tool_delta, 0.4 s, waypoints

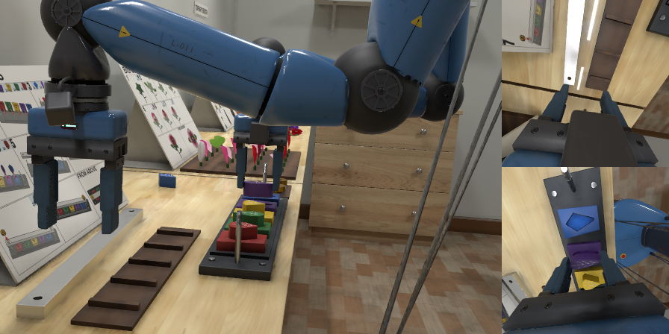R 26 221 1009, 0 100 0, 99 0 -11, 54. L -184 186 609, 0 100 0, 100 0 -9, 62. Camera 1016, 1 19 98, 100 -5 0

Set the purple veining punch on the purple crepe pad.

R498501510500500500497 L500500500
